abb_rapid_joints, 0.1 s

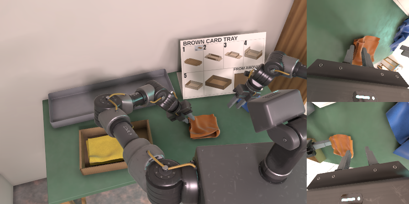R joints 83 26 -95 83 -62 11 -43, 565 -103 95, -6 43 -90, 19 -88 -43, 43. L joints 75 33 -98 91 -43 5 -32, 543 104 35, 4 -57 -82, 5 -82 57, 24. Torso joints 802. Base. Camera -242 295 1203, 61 -2 -79, -6 -100 -2
T_ROB_R: MoveAbsJ [83.2,25.8,-94.8,83.5,-61.7,11.4,-43.1], vmax, fine, tool0;
T_ROB_R: g_MoveTo 43.0;
T_ROB_L: MoveAbsJ [74.6,32.8,-98.3,90.7,-43.4,4.6,-31.8], vmax, fine, tool0;
T_ROB_L: g_MoveTo 23.8;
Set_torso [801.5];
Set_base [0.0,0.0,0.0];

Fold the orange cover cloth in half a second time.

T_ROB_L: MoveAbsJ [78.0,30.9,-99.5,91.9,-49.1,2.0,-28.0], vmax, fine, tool0;
T_ROB_L: g_MoveTo 29.8;
